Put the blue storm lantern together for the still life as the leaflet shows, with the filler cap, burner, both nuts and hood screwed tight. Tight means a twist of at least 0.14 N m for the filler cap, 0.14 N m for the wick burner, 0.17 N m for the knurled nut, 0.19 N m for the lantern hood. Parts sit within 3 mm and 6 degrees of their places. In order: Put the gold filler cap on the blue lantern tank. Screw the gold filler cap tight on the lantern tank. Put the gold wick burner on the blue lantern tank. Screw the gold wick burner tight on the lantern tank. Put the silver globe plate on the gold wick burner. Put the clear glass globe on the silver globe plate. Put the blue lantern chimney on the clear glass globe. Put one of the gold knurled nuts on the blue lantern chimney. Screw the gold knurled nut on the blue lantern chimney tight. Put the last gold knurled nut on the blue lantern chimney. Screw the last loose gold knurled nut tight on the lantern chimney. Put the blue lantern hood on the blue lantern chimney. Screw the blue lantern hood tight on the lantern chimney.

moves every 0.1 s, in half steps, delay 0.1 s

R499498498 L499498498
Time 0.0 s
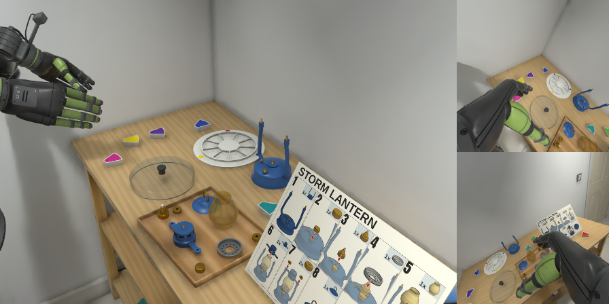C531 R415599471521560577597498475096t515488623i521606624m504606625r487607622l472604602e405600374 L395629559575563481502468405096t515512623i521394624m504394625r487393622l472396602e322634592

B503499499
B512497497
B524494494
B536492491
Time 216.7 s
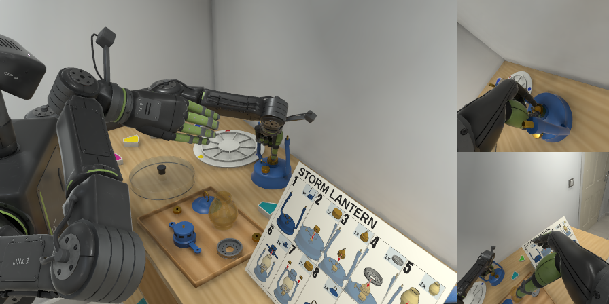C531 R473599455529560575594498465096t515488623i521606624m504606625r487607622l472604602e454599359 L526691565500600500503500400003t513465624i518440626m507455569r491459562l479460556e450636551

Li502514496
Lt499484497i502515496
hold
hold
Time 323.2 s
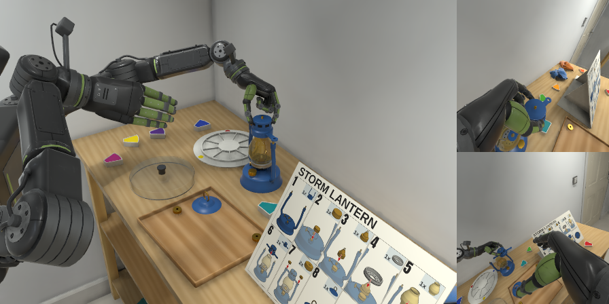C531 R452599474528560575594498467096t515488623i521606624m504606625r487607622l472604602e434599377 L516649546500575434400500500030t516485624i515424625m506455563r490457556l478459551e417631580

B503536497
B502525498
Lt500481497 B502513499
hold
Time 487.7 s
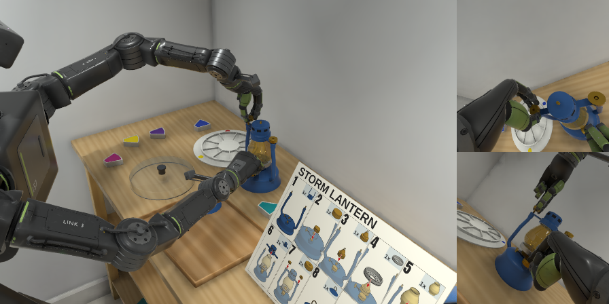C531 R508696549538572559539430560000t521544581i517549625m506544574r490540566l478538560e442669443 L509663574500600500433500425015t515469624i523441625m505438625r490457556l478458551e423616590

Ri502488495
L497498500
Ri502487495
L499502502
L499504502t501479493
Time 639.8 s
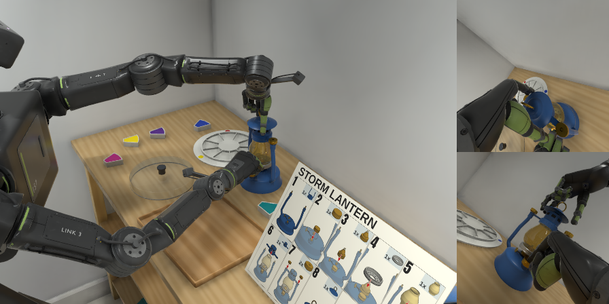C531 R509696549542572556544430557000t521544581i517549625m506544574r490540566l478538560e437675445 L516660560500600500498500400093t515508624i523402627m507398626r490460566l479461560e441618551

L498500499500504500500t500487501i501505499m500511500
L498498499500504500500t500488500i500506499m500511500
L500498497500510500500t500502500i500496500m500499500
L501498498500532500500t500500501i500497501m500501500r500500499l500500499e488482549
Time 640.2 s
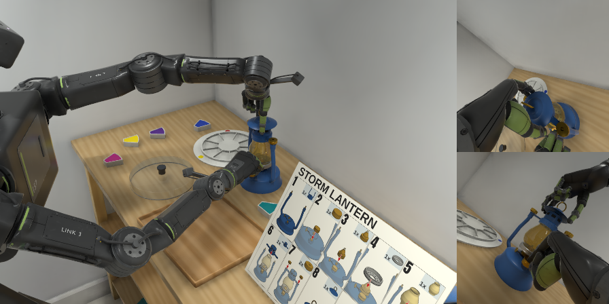C531 R509696549542572556544430557000t521544581i517549625m506544574r490540566l478538560e437675445 L516660560500600500496500400078t515498625i524405626m506405626r490460566l479461560e441618553

L501498498500556500500t500495501i500501501m500503500r500500497l500500497
L499498502499570502500t500491501i499505501m500505500l501500497
L500500500500498500500r500500497
L500500500i500503500m500505500r500500497l501499498
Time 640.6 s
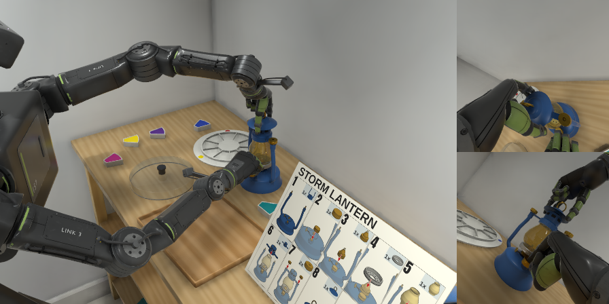C531 R508696549542572556544430557000t521544581i517549625m506544574r490540566l478538560e437675445 L516660559500600500460500408078t515497626i524403627m506404626r490460564l479461557e436614567

Lt501491501m500503500l500500498
Lt502493500m500505500r500500497l500500498
Lr500500497l500500498
L500498500500498500500i499503500l500499498
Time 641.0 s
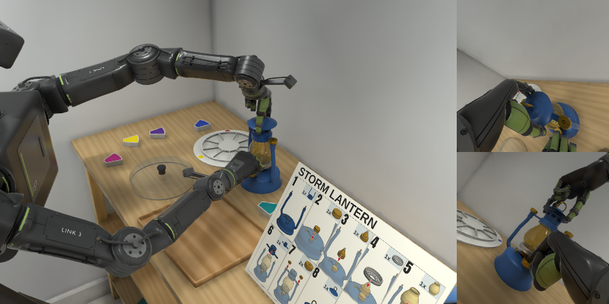C531 R509696549542572556544430557000t521544581i517549625m506544574r490540566l478538560e437675445 L516660559500600501475501403078t514497626i524404626m506405626r491460561l479460555e438615562

Lt502492500i499504500m500506500r499499497l500499498
L500498500498502499500l500499498
Li500505500
L500498500500504500500t501491501m500507500r500499499l500499499
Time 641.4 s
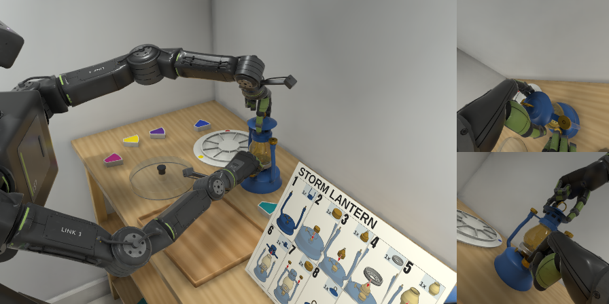C531 R509696549542572556544430557000t521544581i517549625m506544574r490540566l478538560e437675445 L516660559500600500474500403078t515497625i523404626m506406625r490459557l479459552e438615563

L500500500500530500500
L500498500500564500500t500489500r500498499e468488574
L500498500500494500500
L500500500
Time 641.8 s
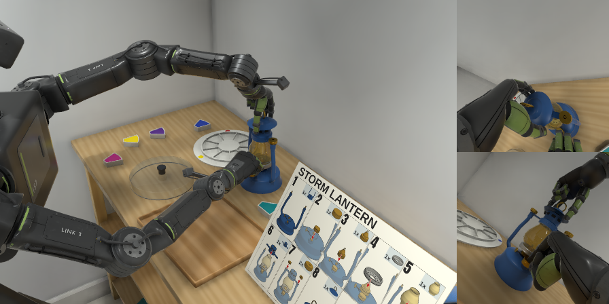C531 R509696549542572556544430557000t521544581i517549625m506544574r490540566l478538560e437675445 L517660559500600500452500412077t515498625i524405625m505406625r490458556l478458551e435614571

hold
hold
hold
L500498500500502500500
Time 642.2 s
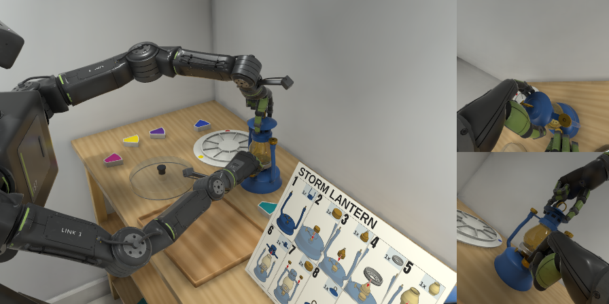C531 R509696549542572556544430557000t521544581i517549625m506544574r490540566l478538560e437675445 L517660559500600501467501405077t514497625i524405625m506406626r490457556l478458551e437615565

Lt502488501i499505501
L500498500497504500500
L499498502497512500500
L500500500500544500500m501507499
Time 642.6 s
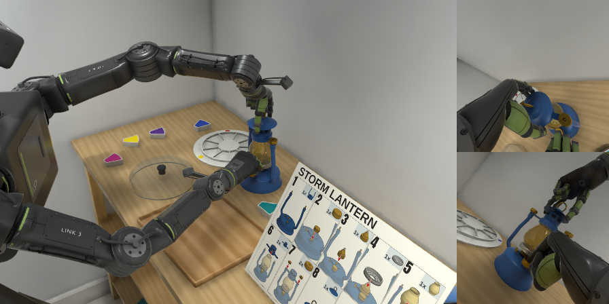C531 R509696549542572556544430557000t521544581i517549625m506544574r490540566l478538560e437675445 L517660559500600500466500406077t515497625i524405626m506406626r490457556l478458551e437615566

L500500500500574500500
L500498500500568500500
L500498500500548500500
L501500498500536500500
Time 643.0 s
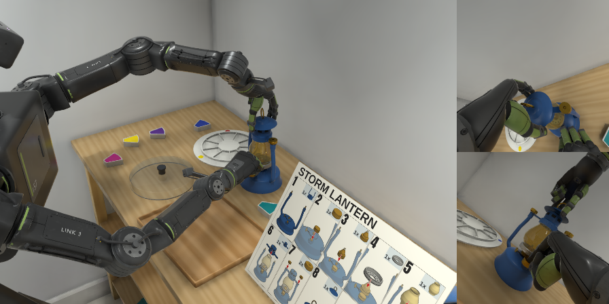C531 R508696549542572555544430557000t521544581i517549625m506544574r490540566l478538560e437675445 L516660560500600500430500428077t516498625i524405626m506406625r490457556l478458551e431615578

L501500498498532499500
L501498498498532499500
L500498500499538502500e484500523
L500500500499562502500t499487500
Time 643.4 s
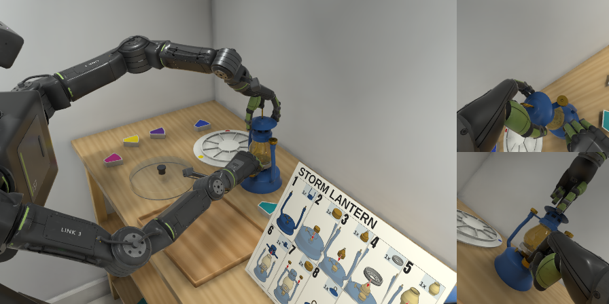C531 R508696549542572555544430557000t521544581i517549625m506544574r490540566l478538560e437675445 L516660560501600500414501448077t515498625i523405626m506407625r490457556l478458551e428617584

L500500497500584500500
L498498499500592500500
L501500498500590500500
L501500498500586500500
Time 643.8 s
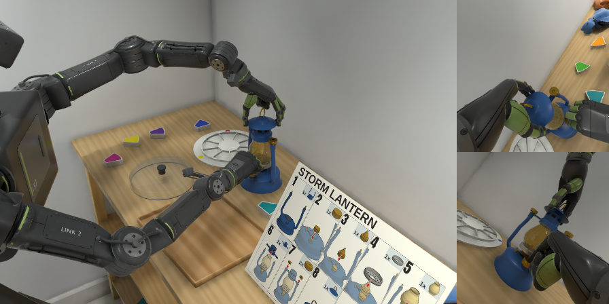C531 R509696549542572555544430557000t521544581i517549625m506544574r490540566l478538560e437675445 L516660560500600500400500502077t514497625i524405626m506406625r490457556l478458551e423620591

L501498498500586500500
L501500498500582500500
L501500498500568500500
L501498498500556500500
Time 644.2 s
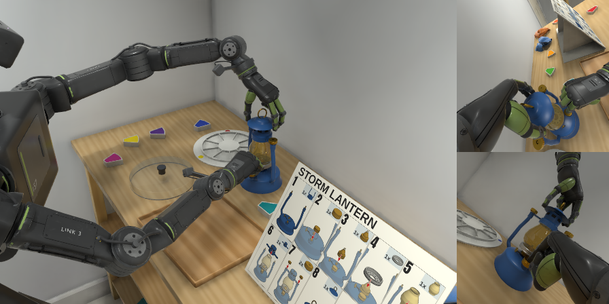C531 R509696549542572555544430557000t521544581i517549625m506544574r490540566l478538560e437675445 L516660560500600500420500561077t515498625i524406626m506407625r490457556l478458551e427626588

L501498498500552500500
L500498497503540500500
L499498494503520500500
hold
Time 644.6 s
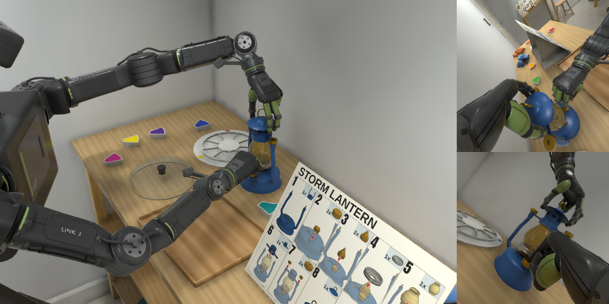C531 R509696549542572555544430557000t521544581i517549625m506544574r490540566l478538560e437675445 L517660560500600499448501585077t515498625i524406626m506407625r490457556l478458551e434625576

L500498497
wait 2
Lt500493500i500502500m500502500
Lt500499500i500499500m500500501
Lt500502500i500498500m500498500
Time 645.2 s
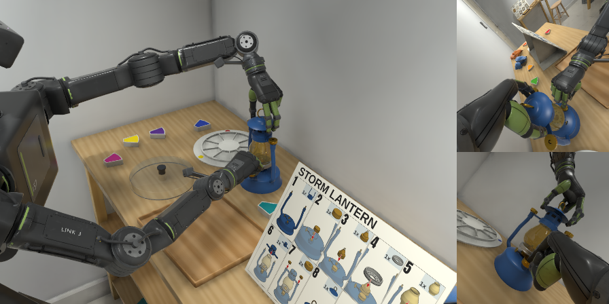C531 R509696549542572555544430557000t521544581i517549625m506544574r490540566l478538560e437675445 L517660560500600499450501587077t515499625i524406626m506407625r490457556l478458551e435625574

Lt500504501i500498501m500496500
L500498497t500506500i500496500m500491499r500501502l500501501
Lt500506499i500495499m500493500r500503503l500500503
Lt500504499i500496499r500502506l500501503
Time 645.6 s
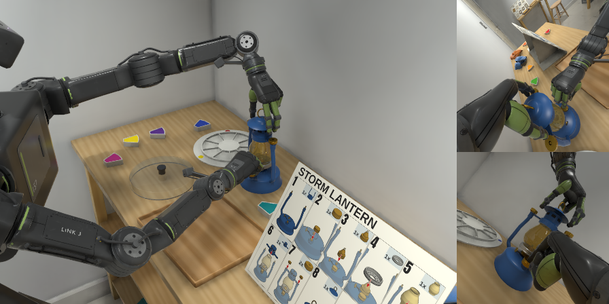C531 R509696549542572556544430557000t521544581i517549625m506544574r490540566l478538560e437675445 L517660559500600500450500587087t515504625i524403626m506402625r490457556l478458551e435625574

Lr500501504l501502506
L500498500500488500500i500499500
L500498500500468500500r500500502l500500503e469502557
L499498502500454500500r500500502l500500502
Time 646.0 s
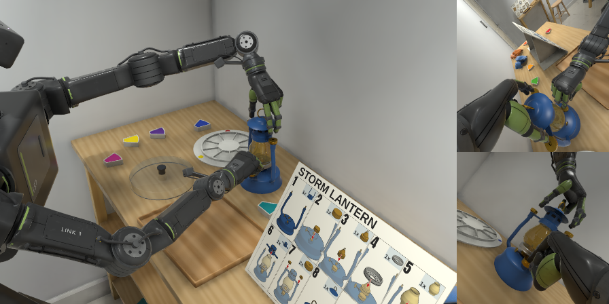C531 R509696549542572556544430557000t521544581i517549625m506544574r490540566l478538560e437675445 L517660559500600500447500585095t515508624i524399625m506398625r490460562l479461557e434625576

L497498500500448500500r500500502
L500500500500438500500r500500502
L501500498500424500500r500500502
L500500497498418499500r500500502
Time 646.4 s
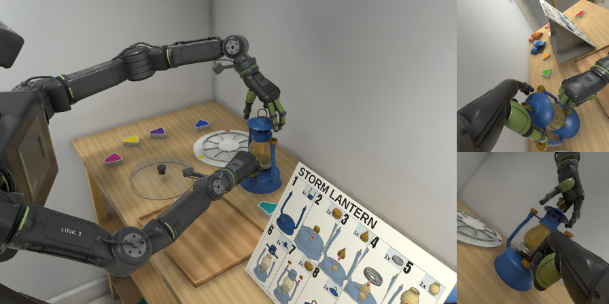C531 R509696549542572555544430557000t521544581i517549625m506544574r490540566l478538560e437675445 L517660560500600501418499557095t515508624i524399625m506398625r490460564l478461559e426624588

L500500497498414499500
L500500497497414500500e501470493
L502498497500408500500
L502498497500404500500
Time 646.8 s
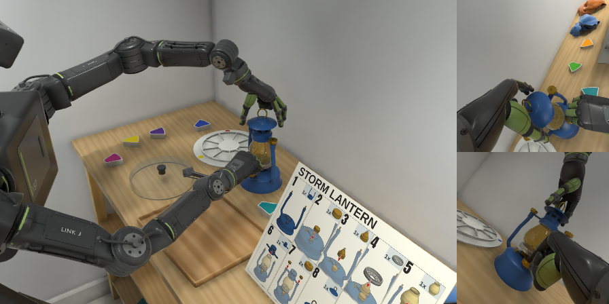C531 R509696549542572555544430557000t521544581i517549625m506544574r490540566l478538560e437675445 L516660560500600500401500490095t515508624i524399625m506398625r490460566l478461559e424618589

L500498497500400500500e538474441
L500498500500400500500
L501498498500402500500
L501500496500404503500
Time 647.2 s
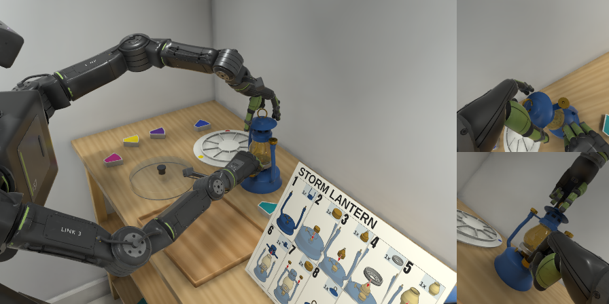C531 R509696549542572555544430557000t521544581i517549625m506544574r490540566l478538560e437675445 L517660560501600500433500425095t515508624i524399625m506398625r490460566l478461559e433614575

L499500494500418503500
L498502496499432502500
L498502499500440500500
L498502499502460501500
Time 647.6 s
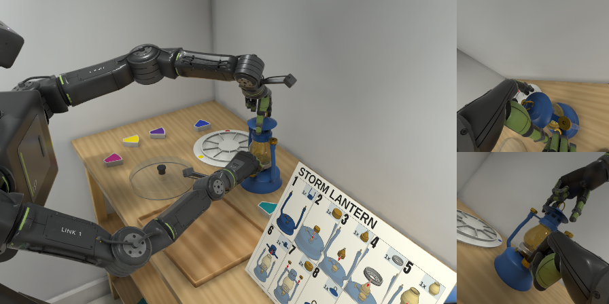C531 R509696549542572556544430557000t521544581i517549625m506544574r490540566l478538560e437675445 L517660560501600500481500402095t515508624i524399625m506398625r490460566l478461559e439616560

hold
hold
hold
hold
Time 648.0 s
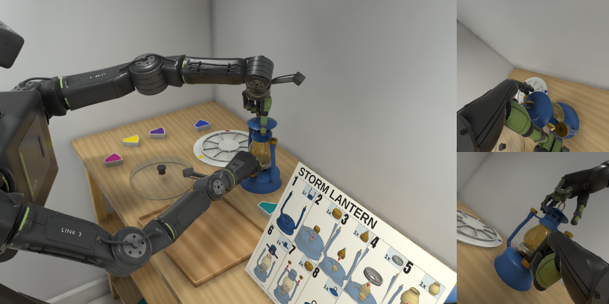C531 R509696549542572556544430557000t521544581i517549625m506544574r490540566l478538560e437675445 L517660559500600500498500400095t515508624i524399625m506398625r490460566l478461559e441618551

hold
Lt500489500i500509500m500510500
L498498499500502500500t500487500i500512500m500513500
L497498500500504500500t500488500i500510499m500512500
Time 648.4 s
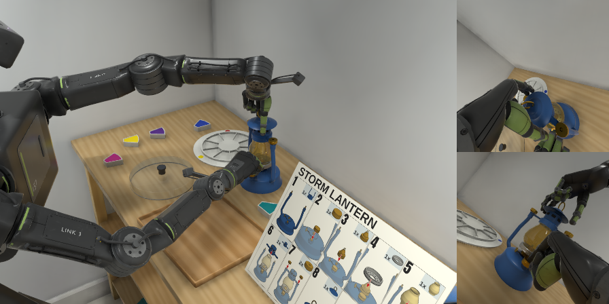C531 R509696549542572556544430557000t521544581i517549625m506544574r490540566l478538560e437675445 L517660559500600500498500400083t515502625i524404626m506404625r490460566l478461559e441618551

L498498499500510500500t500501500i500499500m500499500
L501496498500532500500t500496501i499500501m500501500r500500498l501500499e485480549
L501496498500556500500t499490501i499503501m500503500r500500497l501500497
L497498500499572502500t500489501i499505501m500506500
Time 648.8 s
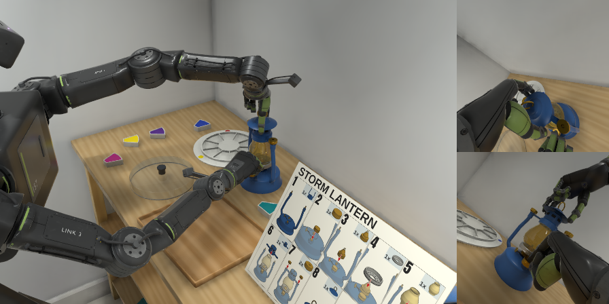C531 R509696549542572556544430557000t521544581i517549625m506544574r490540566l478538560e437675445 L517660559500600501480501402079t516499625i524405626m506405625r490460565l479461559e440616557

L499498502497582500500t499488501i500507501m500509500r500500497l501500497
L499500502497592500500r500500497
L499500502500598500500t499488500l500500498e451504586
L500500500500598500500r500500497l500500498
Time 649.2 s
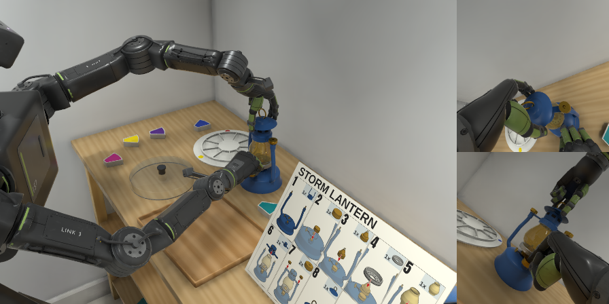C531 R509696549542572556544430557000t521544581i517549625m506544574r490540566l478538560e437675445 L516660560500600500420500441077t516498625i524406626m506406625r490460561l479461555e429614582

L500500500497598500500l500500498
L501500498497596500500
L501502498498590499500i499506500r500499498l500499498
L501500498500586500500e494524511
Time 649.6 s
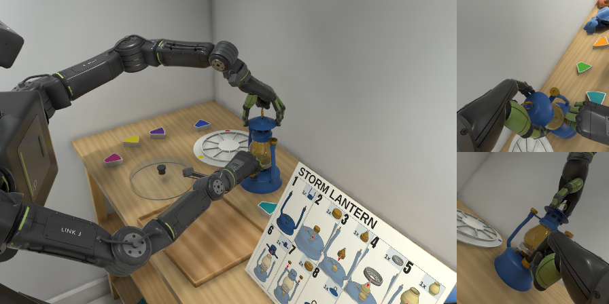C531 R509696549542572555544430557000t521544581i517549625m506544574r490540566l478538560e437675445 L516660560500600500400500500077t515498625i524407626m505406625r490460559l479460553e424618590

L501500498500584500500
L503500500500586500500i500505501m501507500r499499499l500499499
L501500498500578500500
L501500498500564500500
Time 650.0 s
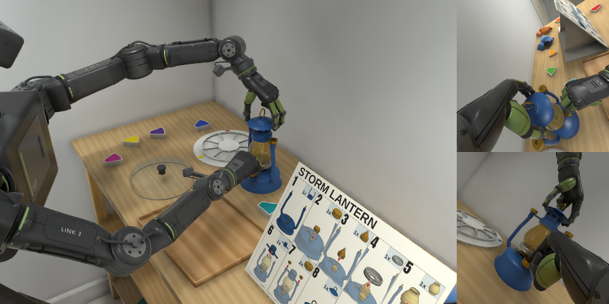C531 R509696549542572555544430557000t521544581i517549625m506544574r490540566l478538560e437675445 L516660560500600500423500563077t515499624i524407626m506407625r490459557l478459551e427625587

L501500498500556500500t500486501i499504500r500499499
L501500498500552500500
L500500497502534501500
hold
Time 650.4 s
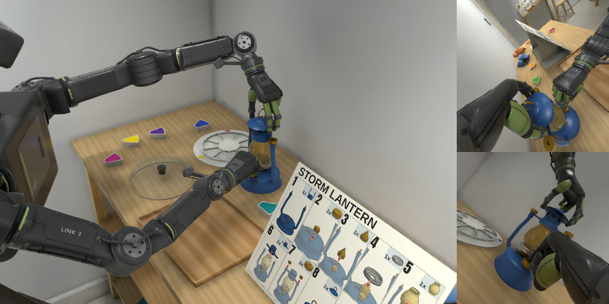C531 R509696549542572555544430557000t521544581i517549625m506544574r490540566l478538560e437676445 L517660560500600499448501585077t516500625i524408626m506408625r490458556l478459551e434625577

hold
hold
Lt499492500i500502500m500503500
Lt500499500i500501500m500501500
Lt500502500i500498500m500498500
